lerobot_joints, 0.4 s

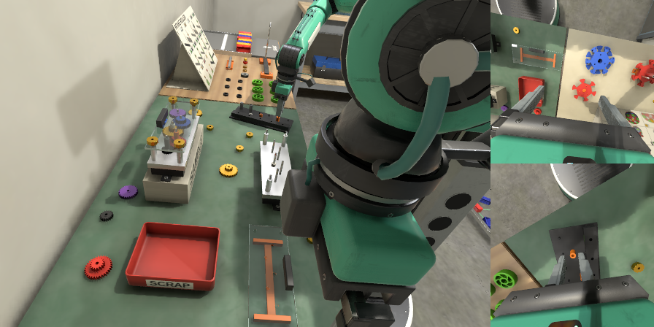R joints 64 73 -102 130 58 -68 82, 354 -327 50, 0 0 -100, 29 96 0, 25. L joints 7 98 -4 114 99 -90 23, 435 521 320, 0 0 -100, 0 100 0, 110. Torso joints 713. Base. Camera 519 657 552, -5 -79 -62, -99 -2 10
{"right_j1.pos": 63.5, "right_j2.pos": 72.6, "right_j3.pos": -102.0, "right_j4.pos": 130.2, "right_j5.pos": 57.8, "right_j6.pos": -68.1, "right_j7.pos": 81.8, "right_grip.pos": 23, "left_j1.pos": 6.6, "left_j2.pos": 98.1, "left_j3.pos": -3.6, "left_j4.pos": 113.6, "left_j5.pos": 98.6, "left_j6.pos": -89.5, "left_j7.pos": 22.8, "left_grip.pos": 100, "t1.pos": 713.0, "forward.pos": 0.0, "left.pos": 0.0, "turn_left.pos": 0.0}

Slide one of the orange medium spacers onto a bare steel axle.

{"right_j1.pos": 63.0, "right_j2.pos": 72.1, "right_j3.pos": -102.1, "right_j4.pos": 129.7, "right_j5.pos": 57.3, "right_j6.pos": -67.8, "right_j7.pos": 82.0, "right_grip.pos": 26, "left_j1.pos": 6.4, "left_j2.pos": 98.1, "left_j3.pos": -3.4, "left_j4.pos": 113.6, "left_j5.pos": 98.6, "left_j6.pos": -89.5, "left_j7.pos": 22.8, "left_grip.pos": 100, "t1.pos": 712.7, "forward.pos": 0.0, "left.pos": 0.0, "turn_left.pos": 0.0}
